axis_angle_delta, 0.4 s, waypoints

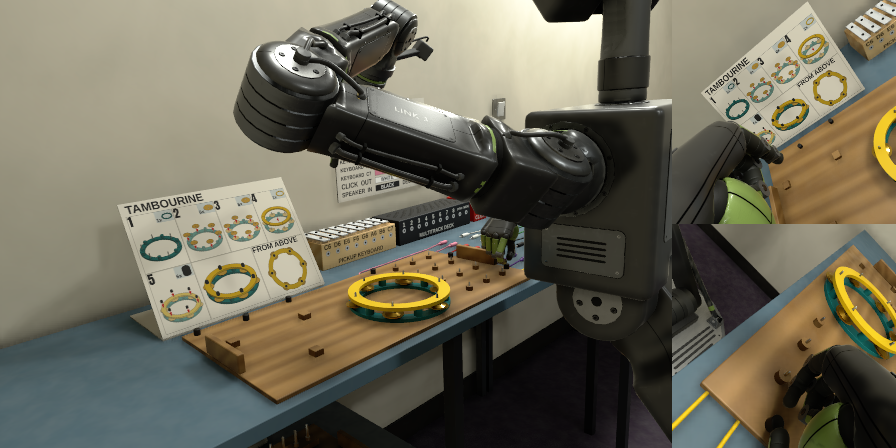R 382 -330 23, 0 0 -100, -13 99 0, 9, tips 18 29 107, 18 64 108, 6 43 74, -10 40 66, -22 39 60. L 369 198 346, 0 0 -100, -100 1 0, 55, tips 15 1 124, 15 -95 127, 6 -43 74, -10 -40 66, -22 -39 60. Base. Camera -251 824 439, 71 -66 -22, -69 -72 -7

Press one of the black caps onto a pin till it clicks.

right position: 0.3 0.0 -1.4; rotation: -0.26 -0.26 -0.93 0.5; gripper: 0.3; thumb: 0.0 0.4 0.0; index: 0.0 -0.7 0.0; middle: 0.0 0.0 -0.1; ring: 0.0 0.0 0.0; little: 0.0 0.0 -0.1
left position: -0.1 0.0 -0.1; rotation: -0.12 0.91 -0.39 0.1; gripper: 3.0; thumb: 0.1 -1.8 -1.8; index: 0.1 1.8 -1.9; middle: 0.0 0.0 0.1; ring: 0.0 0.0 -0.1; little: 0.0 0.0 0.0
base: 0.0 0.0 0.0
